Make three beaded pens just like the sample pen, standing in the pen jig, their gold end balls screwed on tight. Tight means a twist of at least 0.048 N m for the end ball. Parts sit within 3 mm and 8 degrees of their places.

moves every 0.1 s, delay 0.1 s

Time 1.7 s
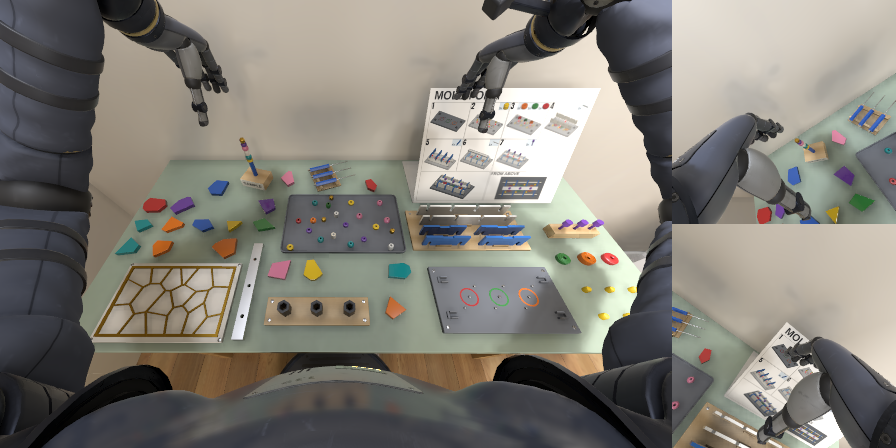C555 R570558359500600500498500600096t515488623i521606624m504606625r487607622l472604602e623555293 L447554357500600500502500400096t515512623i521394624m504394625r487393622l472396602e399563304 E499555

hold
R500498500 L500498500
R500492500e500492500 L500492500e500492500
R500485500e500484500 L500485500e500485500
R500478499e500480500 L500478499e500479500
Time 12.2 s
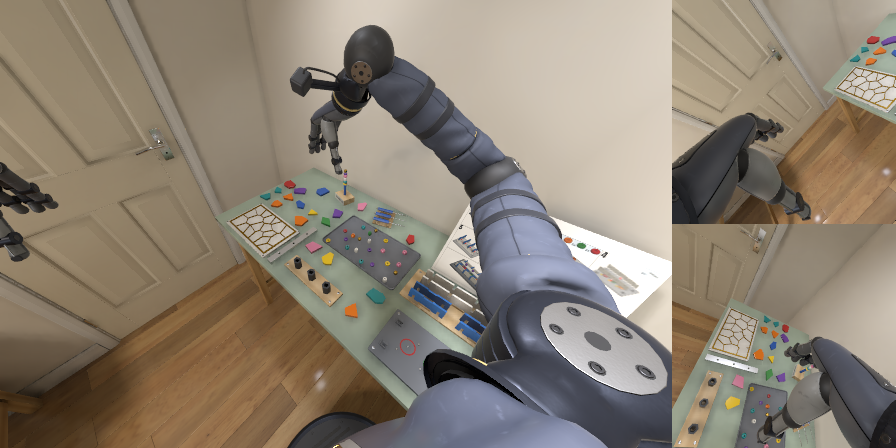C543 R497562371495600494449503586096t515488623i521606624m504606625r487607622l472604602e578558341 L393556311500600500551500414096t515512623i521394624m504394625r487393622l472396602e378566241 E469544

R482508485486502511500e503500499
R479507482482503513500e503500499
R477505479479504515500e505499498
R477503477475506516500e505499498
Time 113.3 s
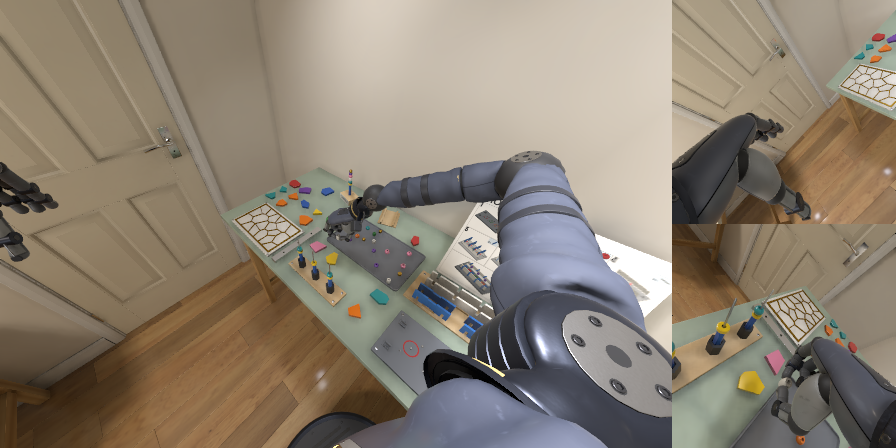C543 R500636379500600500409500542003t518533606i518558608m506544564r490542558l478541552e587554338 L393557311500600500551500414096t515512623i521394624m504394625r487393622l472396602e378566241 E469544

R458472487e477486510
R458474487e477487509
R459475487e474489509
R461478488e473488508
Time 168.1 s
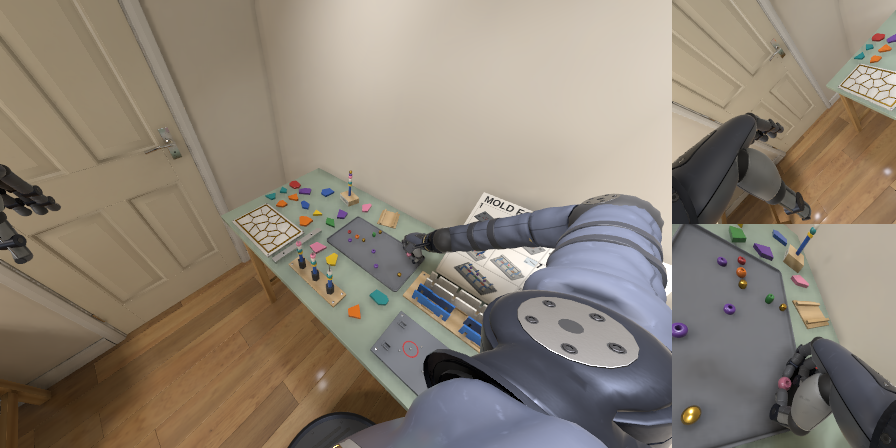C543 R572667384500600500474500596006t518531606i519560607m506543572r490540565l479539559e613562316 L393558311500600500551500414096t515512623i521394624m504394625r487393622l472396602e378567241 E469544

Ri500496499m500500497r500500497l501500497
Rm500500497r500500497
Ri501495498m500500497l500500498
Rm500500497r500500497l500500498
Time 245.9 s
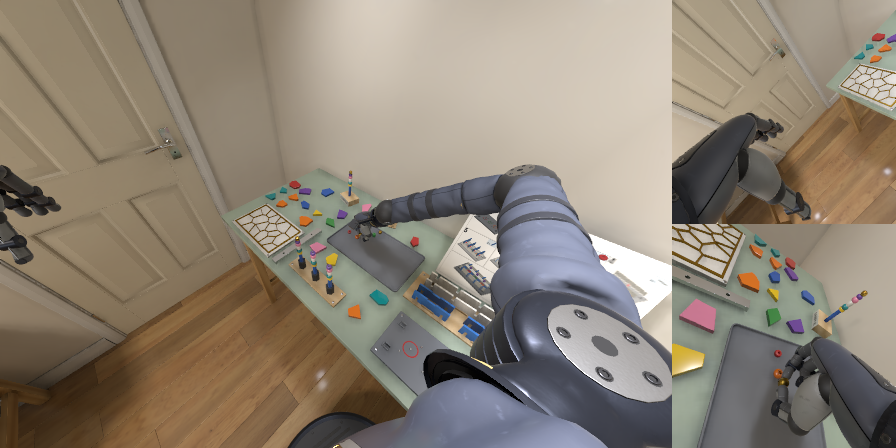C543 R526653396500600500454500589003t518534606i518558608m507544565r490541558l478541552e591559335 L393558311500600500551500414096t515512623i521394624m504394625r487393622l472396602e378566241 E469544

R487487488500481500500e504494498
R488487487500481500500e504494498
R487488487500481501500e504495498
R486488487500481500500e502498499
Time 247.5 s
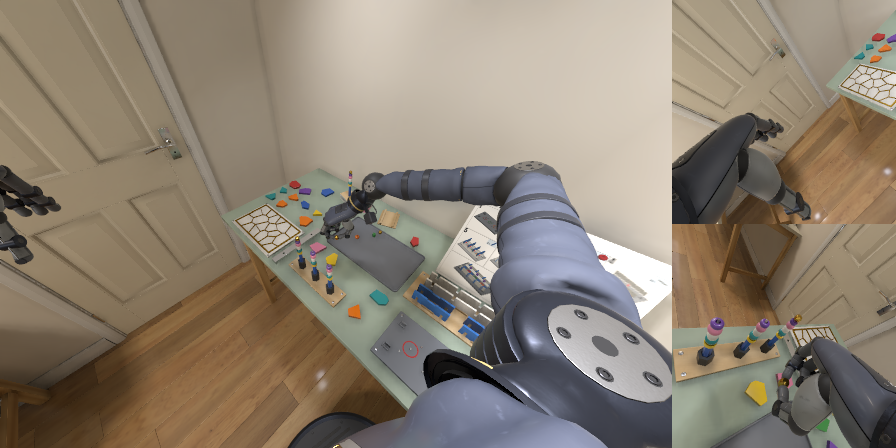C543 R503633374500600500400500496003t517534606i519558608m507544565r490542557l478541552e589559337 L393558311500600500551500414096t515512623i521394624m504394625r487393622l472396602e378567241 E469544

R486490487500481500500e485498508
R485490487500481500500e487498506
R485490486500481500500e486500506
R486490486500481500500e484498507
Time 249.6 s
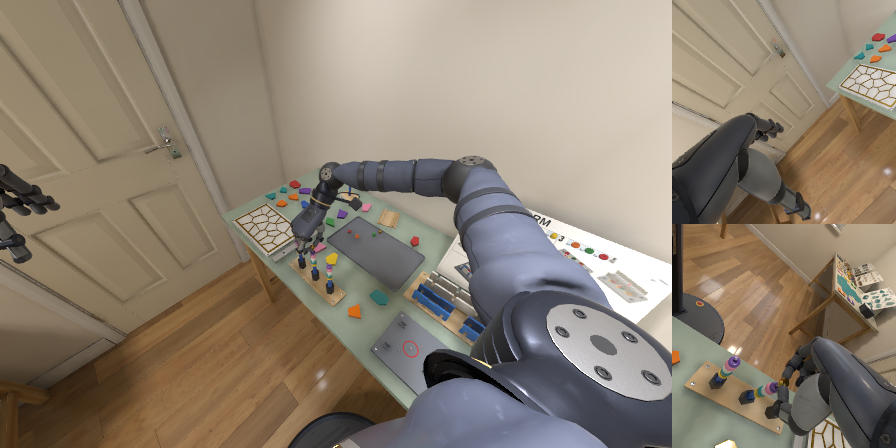C543 R486629359500600499429500429003t517534606i519557608m507544565r490542557l478541552e568561344 L393558311500600500551500414096t515512623i521394624m504394625r487393622l472396602e378566241 E469544

hold
R500501500500503500500e501496500
R500501501500521500500e515491497
R501501501500539500500
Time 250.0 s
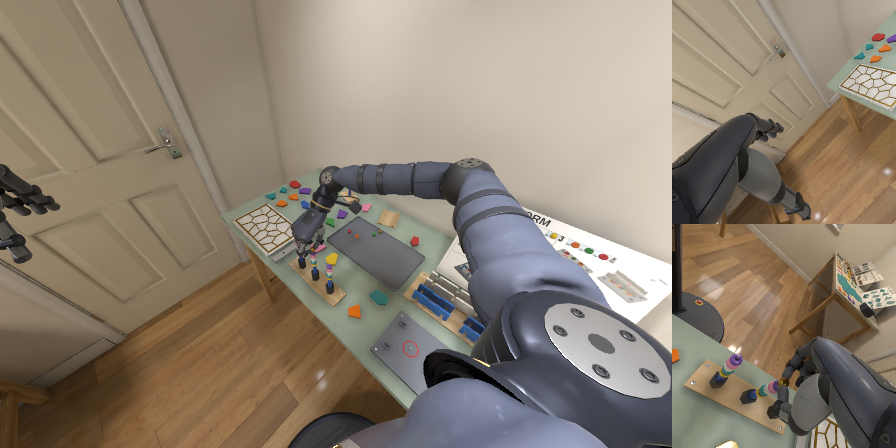C543 R486631359500600500426500433003t517534606i519557608m507544565r490542557l478541552e570560344 L394558311500600500551500414096t515512623i521394624m504394625r487393622l472396602e378566241 E469544

R503500500500543500500
R503500500500539500500e523484493
R501500501500535500500
R500500501500531500500e506477497
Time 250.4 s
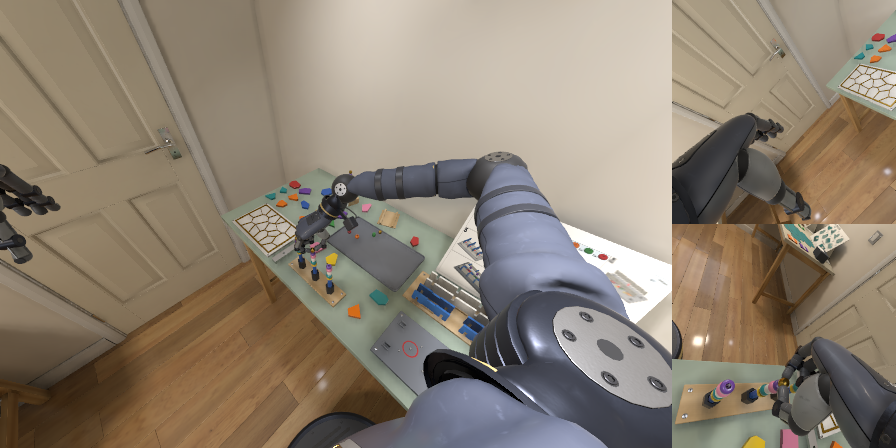C543 R486631359500600500400500493003t517534606i519558608m507544565r490542557l478541552e580554341 L393558311500600500551500414096t515512623i521394624m504394625r487393622l472396602e378566241 E469544

R501500500500528500500e503482498
R501500499500527500500e507496497
R501501499500528500500e510510497
R502501500500531500500
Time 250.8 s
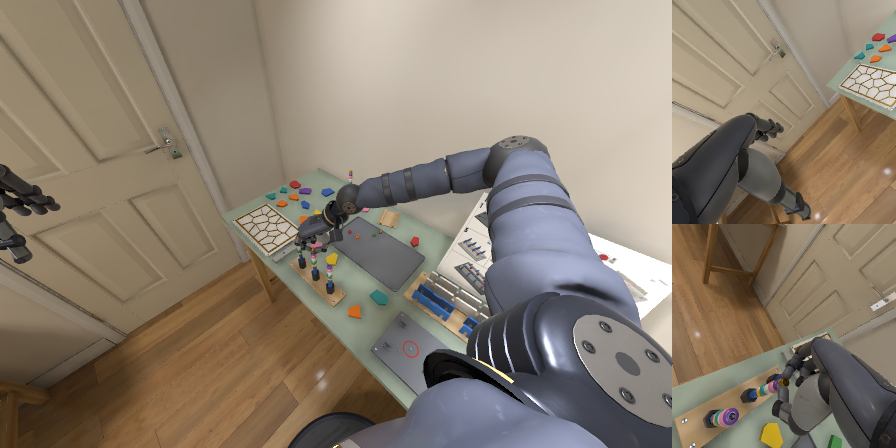C543 R487630359500600499406500533003t517534606i519558608m507544565r490542557l478541552e583551340 L393557311500600500551500414096t515512623i521394624m504394625r487393622l472396602e378566241 E469544

R502501500500533500500
R501501500501537500500
R501500500501544500500
R501500500500549500500
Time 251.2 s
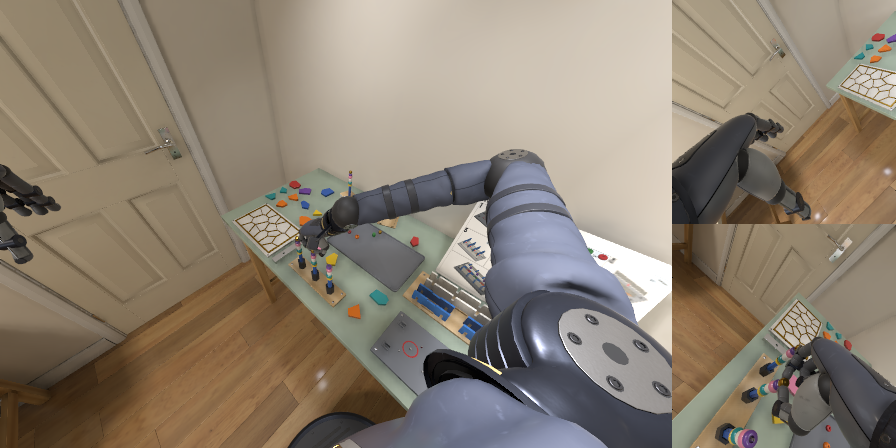C543 R488631359500600500437500578003t517534606i519558608m507544565r490542557l478541552e581557340 L393558311500600500551500414096t515512623i521394624m504394625r487393622l472396602e378566241 E469544

R501500500500551500500e463510512
R500501499500551499500
R500501498500551499500
R500500498500551499500e454511507
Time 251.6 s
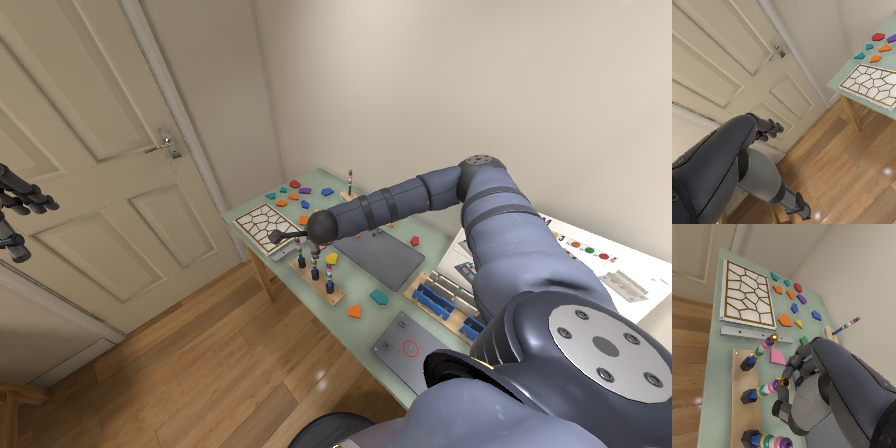C543 R488630359498600500506500600003t517534606i519558608m507544565r490542557l478541552e565562345 L393557311500600500551500414096t515512623i521394624m504394625r487393622l472396602e378566241 E469544

R500501498500551499500
R500501497499551498500e457505502
R500501497499551498500t501502499e456490501
R499500498499541499500e464484500
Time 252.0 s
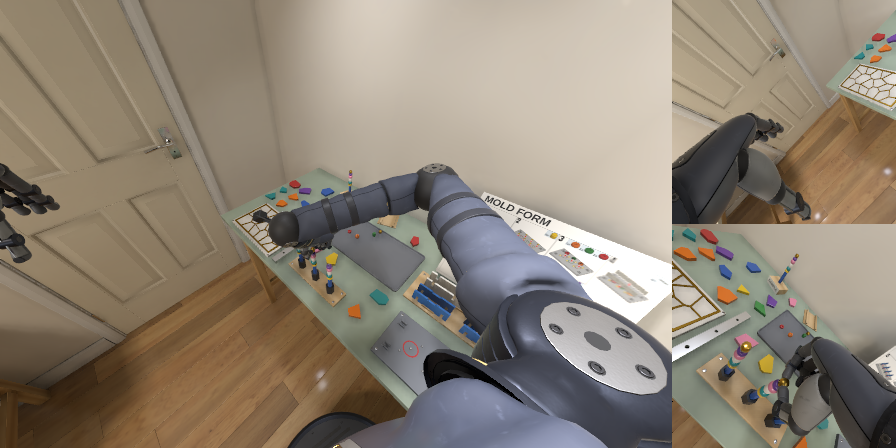C543 R488631358499600501566500575003t517534606i519558608m507544565r490542557l478541552e546563346 L393558311500600500551500414096t515512623i521394624m504394625r487393622l472396602e378566241 E469544

R499500499499522499500
hold
hold
hold
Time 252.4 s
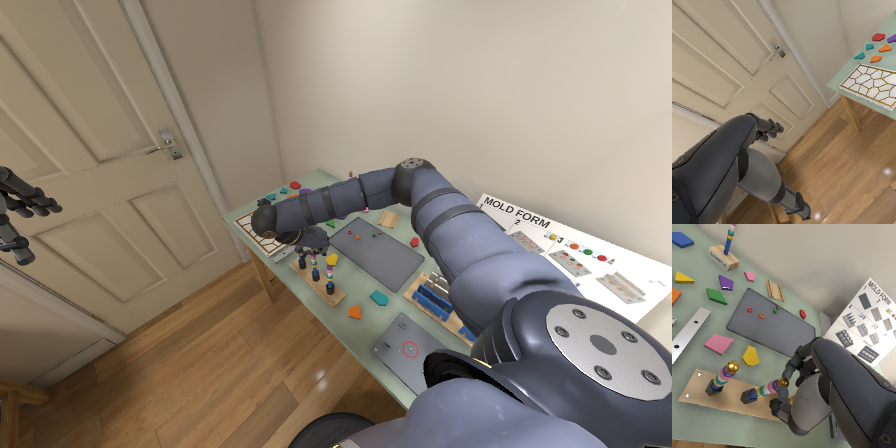C543 R488631358500600500585500553003t518533606i519557608m507544565r490542557l478541552e542562346 L393559311500600500551500414096t515512623i521394624m504394625r487393622l472396602e378567240 E469544

hold
hold
Rt500501499i500498499e498495500
R500499500t500501500i500499500e497491501 Le501502502
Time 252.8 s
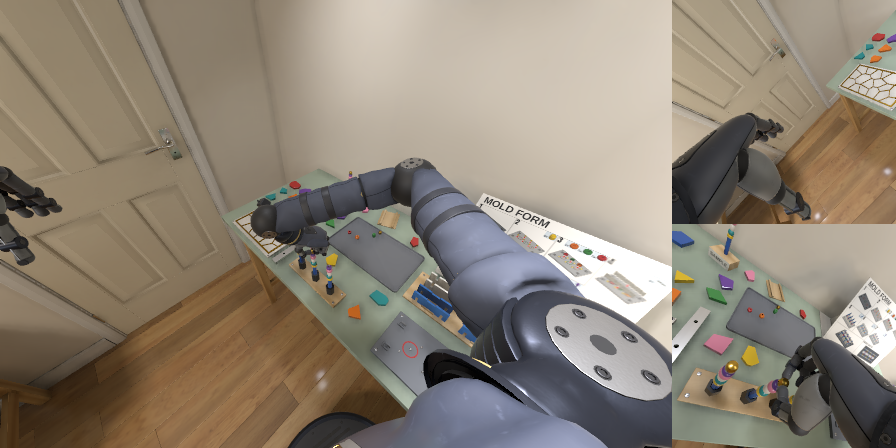C543 R488632358500600500584500554003t518533606i519558608m507544565r490542557l478541552e542562346 L394559311500600500551500414096t515512623i521394624m504394625r487393622l472396602e378567240 E469544

Rt500498500i500501500e498490501
R500500500500497500500t500497501i500502500
R500500501500479500500t500496500i500504499e511488501
R501500502500460500500t500495500i499507500m500500502r500499502l500499501
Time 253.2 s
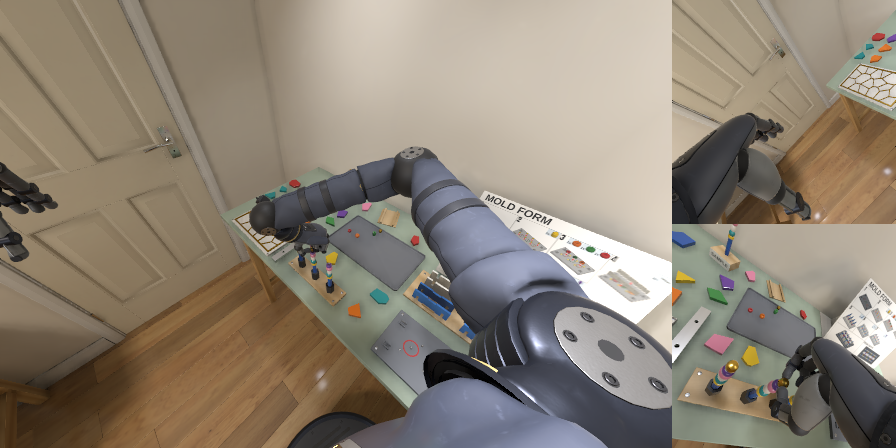C543 R487629358500600500581500558006t518531607i518560608m507544565r490542557l478541552e543555346 L393556311500600500551500414096t515512623i521394624m504394625r487393622l472396602e378565241 E469544

R501500500500451500500t500497499m500499505r500499504l500500503
R501500500500449501500t500499500m500500506l500500503
R501500501500448501500m500500506l500499503
R500500502500448500500r500500502l500500503
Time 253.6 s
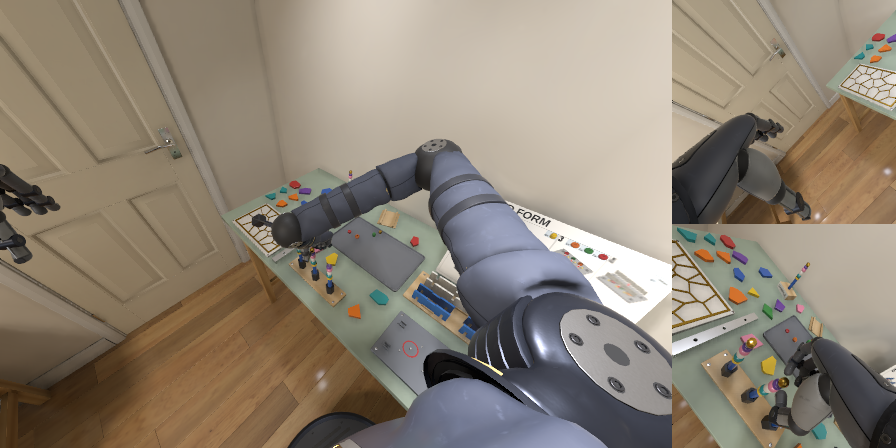C543 R487631358500600500523500597013t518527606i517566608m507544570r490541561l478541555e558552346 L393558311500600500551500414096t515512623i521394624m504394625r487393622l472396602e378567241 E469544

R500500501500449500500m499500503r500500502l500500502e546491492
R500499501500449501500r500500502l500500502
R500499500500450501500r500500502
R499500501500452501500r500500502e525488491
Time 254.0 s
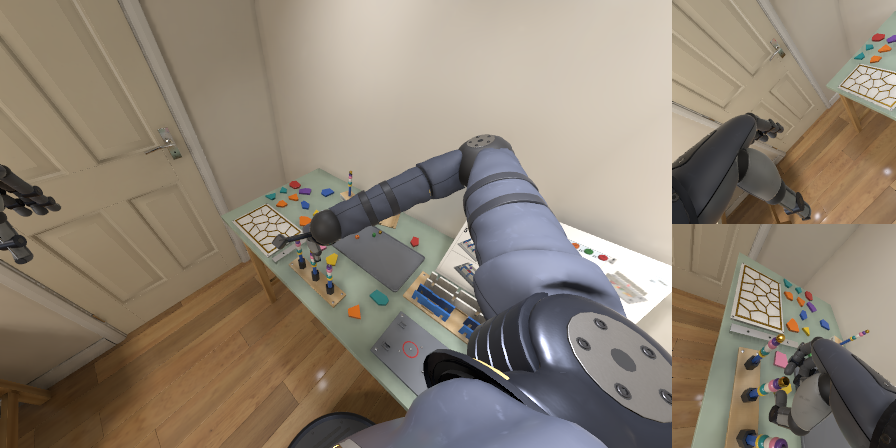C543 R487631359501600500449501586013t518528607i517566608m506544574r490541563l478540558e576550342 L393558311500600500551500414096t515512623i521394624m504394625r487393622l472396602e378567241 E469544

R499500502499460501500l501499501
R499499502499470501500r500499501
R499499501500475501500r500499501
R499499500500476500500
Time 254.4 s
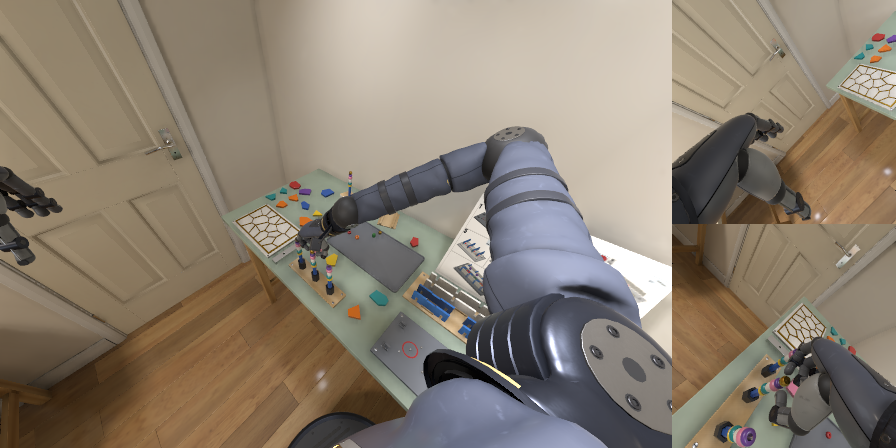C543 R487632358501600499412501547013t518528607i517566608m506544574r490541565l478539559e578543341 L393559311500600500551500414096t515512623i521394624m504394625r487393622l472396602e378567241 E469544

R500499501500478500500e491485500
R499499502500479500500e500503500
R499500501500480500500
R500500500500480501500e511527500
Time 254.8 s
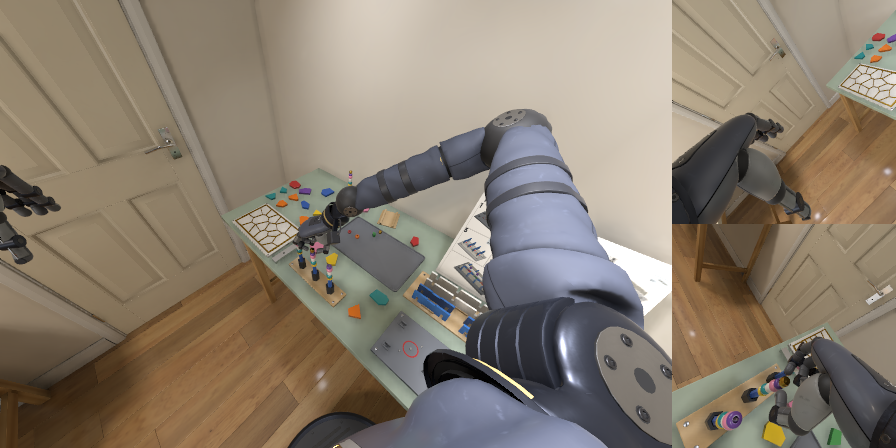C543 R487630359501600500401501513013t518528607i517566608m506544574r490540566l479539559e577542341 L393558311500600500551500414096t515512623i521394624m504394625r487393622l472396602e378567241 E469544

R501500499500480501500e509530500
R500500499500475500500e504535501
R499500499500465500500e493536503 Le500501500
R499501500500457500500
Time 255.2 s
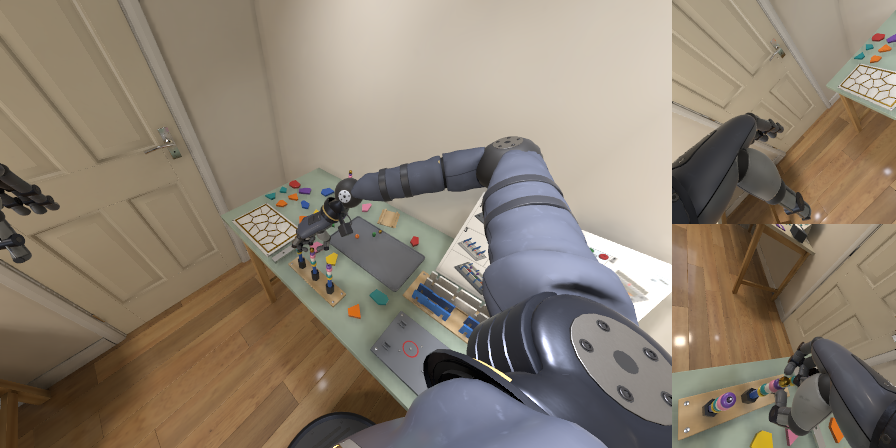C543 R486630359501600500403501474013t518528607i517566608m506544574r490540566l479539559e578556342 L393557311500600500551500414096t515512623i521394624m504394625r487393622l472396602e378566241 E469544

R499500500500452500500
R499500499500449500500
R499500498500448500500e453506509
R499500498500448500500
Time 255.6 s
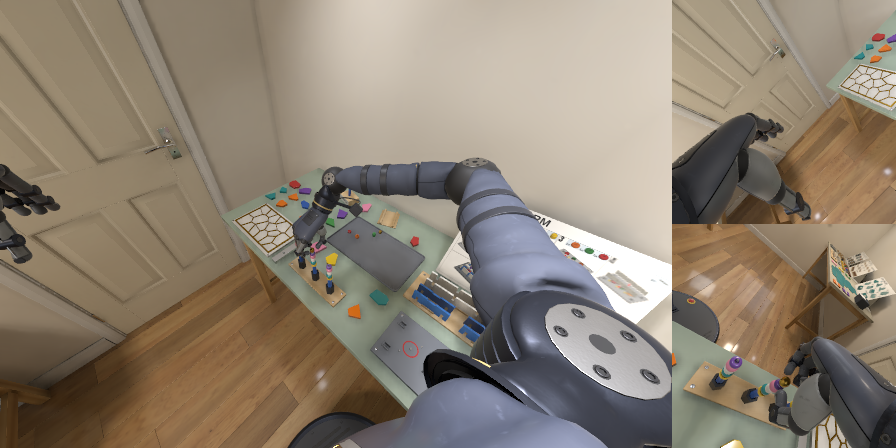C543 R486631358500600500438500422013t518528607i517566608m506544574r490540566l479539559e563562345 L393558311500600500551500414096t515512623i521394624m504394625r487393622l472396602e378567241 E469544

R499500499501448499500
R500501499501448499500e453495501
R500500499501448499500
R501499500501449499500e461492498
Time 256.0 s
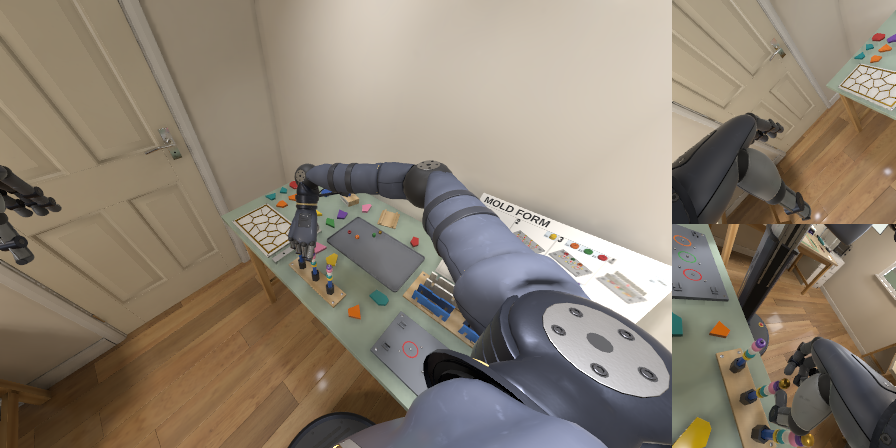C543 R486631358499600499510500400013t518528607i517566608m506544574r490540566l479539559e543562346 L393558311500600500551500414096t515512623i521394624m504394625r487393622l472396602e378567241 E469544

R502499500502449499500
R502499500502455499500e479489497
R501500500501473499500
hold
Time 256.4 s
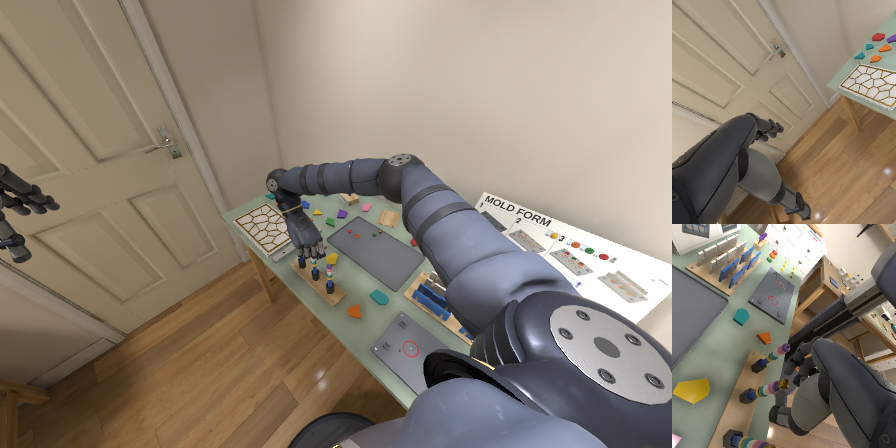C543 R487631357499600500570500428013t518528607i517566608m506544574r490540566l479539559e534559345 L394558311500600500551500414096t515512623i521394624m504394625r487393622l472396602e378567241 E469544

hold
hold
hold
Rt500505500i501495500
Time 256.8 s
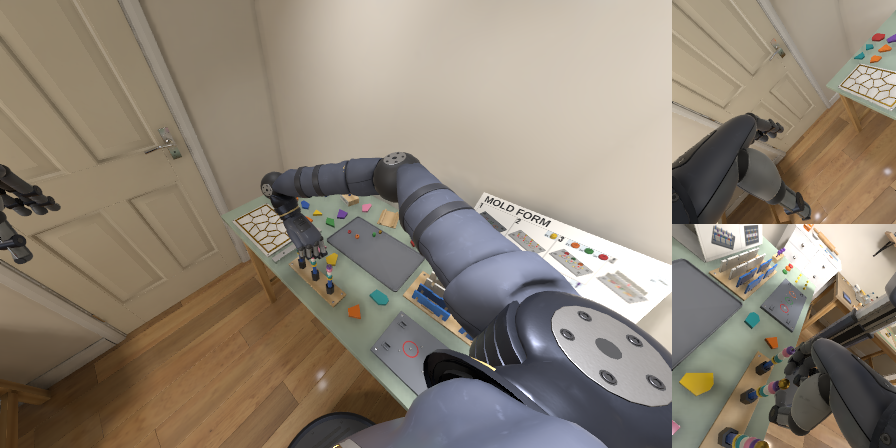C543 R486631357500600500572500430013t518528607i517566608m506544574r490540566l479539559e534559345 L393558311500600500551500414096t515512623i521394624m504394625r487393622l472396602e378567241 E469544

hold
Ri500495500
Rt500502500i500495500
Ri500495500
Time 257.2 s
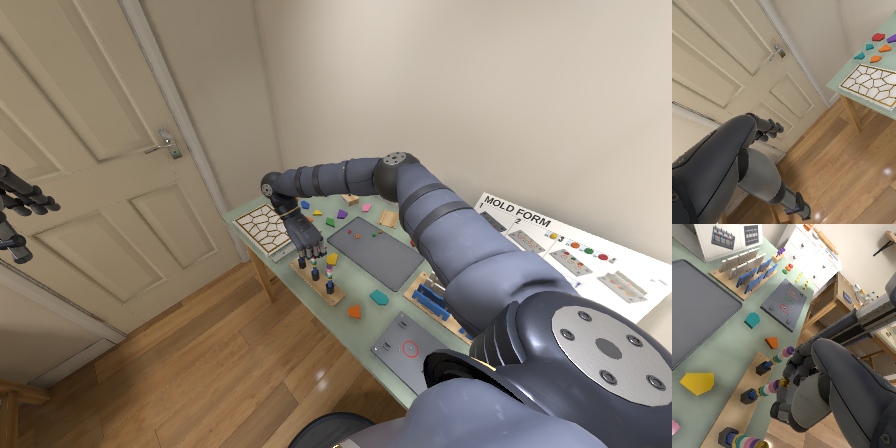C543 R487631358500600500572500430005t518533607i518561608m506544574r490540566l479539559e534559345 L393558311500600500551500414096t515512623i521394624m504394625r487393622l472396602e378567241 E469544

Rt500502500i501495500
Rt500500499i500498499
Rt500502497i500497497m500500497r500500498l500500498
R500500500500506500500r500500497l501500497
